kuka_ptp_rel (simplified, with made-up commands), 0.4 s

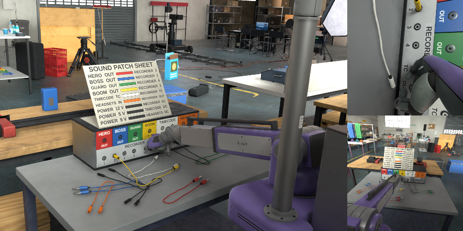R joints -3 77 203 -3 -22 -56, 885 20 43, 49 -50 -71, 71 70 -1, 7, tips 17 29 103, 18 67 105, 7 36 87, -8 31 79, -18 32 70. Torso joints 654. Base. Camera -653 910 751, 81 -52 -28, -53 -85 4

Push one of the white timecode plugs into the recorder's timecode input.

PTP_REL {A1 -0.12, A2 -1.48, A3 17.4, A4 -5.49, A5 1.65, A6 6.45}
GRIP(7.6)
